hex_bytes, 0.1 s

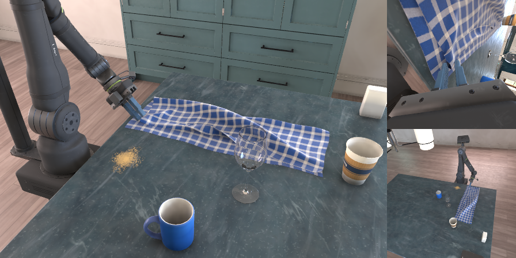R -194 646 983, 64 67 -37, 65 -73 -19, 18. Camera 675, 0 58 81, 100 1 0

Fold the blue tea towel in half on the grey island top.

7FE812811800800800D68
